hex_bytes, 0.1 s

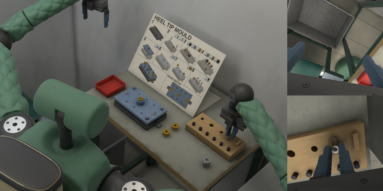R 417 1223 1174, 0 100 0, 69 0 -72, 14. L -163 1094 1755, 0 100 0, 84 0 -54, 110. Camera 1283, 4 66 75, 100 -6 0

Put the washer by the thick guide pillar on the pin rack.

7FF7FE808800800800E54800800800800800800000
